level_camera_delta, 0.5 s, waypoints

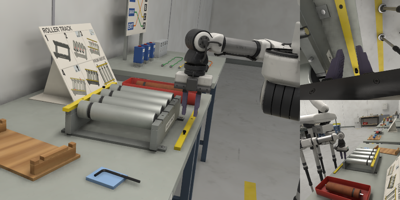R 155 318 1049, 0 100 -1, 97 0 -25, 26. Base. Camera 377, 2 27 96, 100 -9 0

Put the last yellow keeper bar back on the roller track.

R500541500500500500500 B500500500
